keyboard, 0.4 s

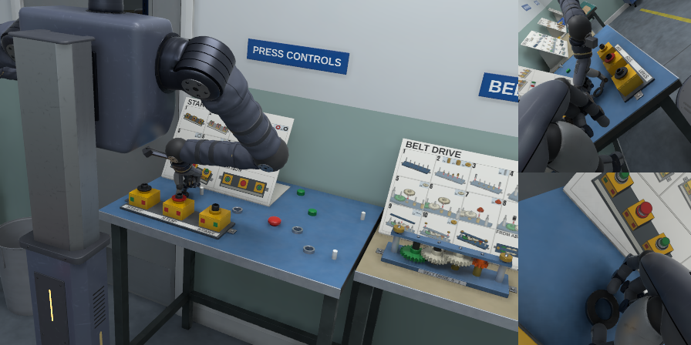R -192 689 1443, -1 100 0, 19 0 98, 24, tips 17 20 107, 17 73 108, 6 44 65, -10 41 58, -21 41 53. L -525 529 1529, 22 97 -13, -83 26 49, 19, tips 15 -23 125, 15 -70 125, 6 -43 74, -10 -41 66, -22 -39 59. Camera 700, 3 38 93, 100 -8 0

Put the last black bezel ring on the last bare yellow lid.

R> r5 x15
